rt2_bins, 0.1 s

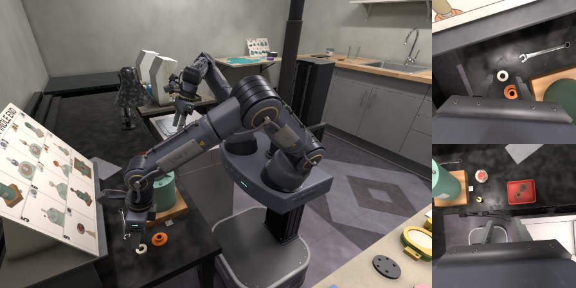R 335 -241 953, 38 0 -93, 0 -100 0, 48. L 605 139 824, 19 -7 -98, -37 -93 0, 48. Base. Camera 609 622 1366, -41 -77 -49, -88 48 0

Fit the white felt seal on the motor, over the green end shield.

0 128 128 128 128 128 128 145 128 129 125 128 128 128 143 128 128 128
